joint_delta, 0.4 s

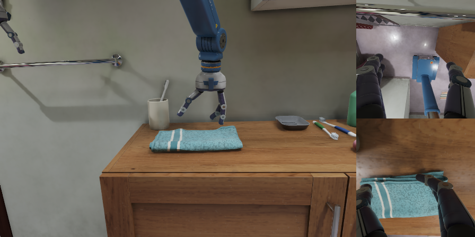R joints 103 28 54 -1 -41 62, 644 -466 67, 13 4 -99, 1 -100 -4, 100, tips 0 -95 132, 12 8 147, -12 36 156. L joints 132 0 66 0 -65 90, 659 225 307, 0 0 -100, 0 -100 0, 126, tips 0 75 145, 12 -74 147, -12 -74 147. Torso joints 822. Camera -153 -452 267, 96 11 -25, 10 -99 -5

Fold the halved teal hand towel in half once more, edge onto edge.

R506494509498491412496t500495498i500500500m500484497
